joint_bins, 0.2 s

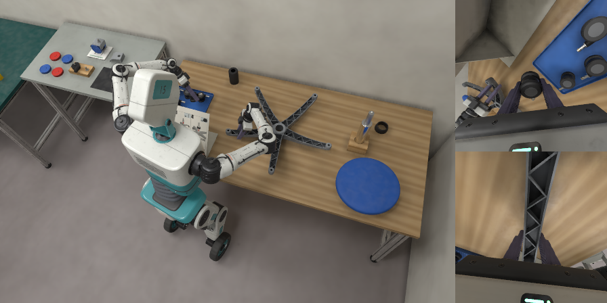R joints 75 26 -99 71 104 -68 94, 480 -91 52, -20 29 -93, -82 -58 0, 38. L joints 100 48 -125 77 -43 57 -20, 525 235 154, -1 -50 -86, 46 77 -45, 49. Torso joints 367. Base. Camera -418 -763 1806, 38 33 -87, 53 -84 -9

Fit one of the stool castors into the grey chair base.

127 123 132 117 132 128 133 55 126 125 129 125 138 129 151 78 128 128 128 128
